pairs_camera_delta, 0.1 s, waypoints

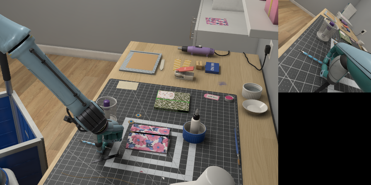R -127 207 1231, -2 86 51, 37 -46 80, 0, tips 21 44 128, 22 65 130, 8 53 76, -12 49 68, -26 49 62. Camera 814, 3 -86 -51

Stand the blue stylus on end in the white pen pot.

position x=+1 y=-15 z=-8 rotation rx=+0.0 ry=+0.0 rz=-0.1 thumb thumb_x=+1 thumb_y=+3 thumb_z=-2 index index_x=+1 index_y=-3 index_z=-2 middle middle_x=+0 middle_y=-1 middle_z=+1 ring ring_x=+0 ring_y=+0 ring_z=+0 little little_x=+0 little_y=+0 little_z=+0
